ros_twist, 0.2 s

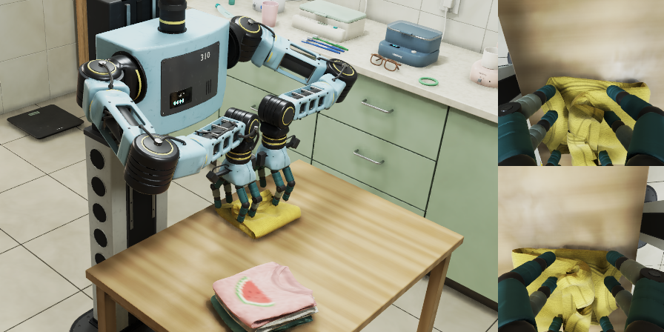R 296 -25 839, 0 0 -100, -99 10 0, 61, tips 18 -39 131, 19 39 131, -19 39 132, -19 -38 131. L 309 92 839, 0 0 -100, 100 -10 0, 61, tips 19 39 131, 19 -38 131, -19 -39 131, -19 39 131. Base. Camera 1196 -1152 1766, -53 69 -49, 77 64 7

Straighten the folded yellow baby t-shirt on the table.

right_twist: {linear: {x: -0.023, y: 0.008, z: 0.019}, angular: {x: 0.00, y: 0.00, z: 0.00}}
right_gripper: {position: 0.061}
right_thumb: {thumb_x: 0.000, thumb_y: 0.000, thumb_z: 0.000}
right_index: {index_x: 0.000, index_y: 0.000, index_z: 0.000}
right_middle: {middle_x: 0.000, middle_y: 0.000, middle_z: 0.000}
right_ring: {ring_x: 0.000, ring_y: 0.000, ring_z: 0.000}
left_twist: {linear: {x: -0.024, y: 0.002, z: 0.019}, angular: {x: 0.00, y: 0.00, z: 0.00}}
left_gripper: {position: 0.061}
left_thumb: {thumb_x: 0.000, thumb_y: 0.000, thumb_z: 0.000}
left_index: {index_x: 0.000, index_y: 0.000, index_z: 0.000}
left_middle: {middle_x: 0.000, middle_y: 0.000, middle_z: 0.000}
left_ring: {ring_x: 0.000, ring_y: 0.000, ring_z: 0.000}
cmd_vel: {linear: {x: 0.000, y: 0.000}, angular: {z: 0.00}}
